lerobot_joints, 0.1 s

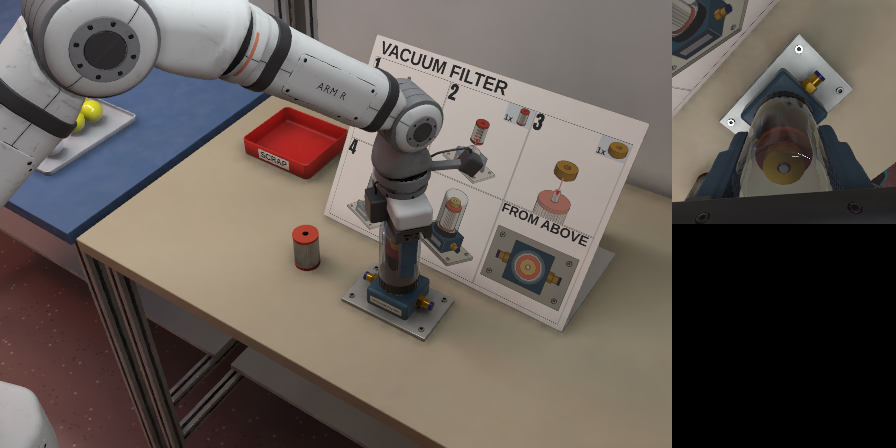R joints 46 46 82 0 53 -166, 498 -448 99, 0 0 -100, -86 -50 0, 55. Torso joints 544. Base. Camera -204 -594 799, 71 24 -67, 29 -96 -3
{"j1.pos": 45.7, "j2.pos": 45.5, "j3.pos": 82.0, "j4.pos": 0.2, "j5.pos": 52.7, "j6.pos": -166.1, "grip.pos": 50, "t1.pos": 544.3, "forward.pos": 0.0, "left.pos": 0.0, "turn_left.pos": 0.0}

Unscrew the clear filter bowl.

{"j1.pos": 45.8, "j2.pos": 45.8, "j3.pos": 81.6, "j4.pos": 0.2, "j5.pos": 52.9, "j6.pos": -152.2, "grip.pos": 63, "t1.pos": 544.3, "forward.pos": 0.0, "left.pos": 0.0, "turn_left.pos": 0.0}
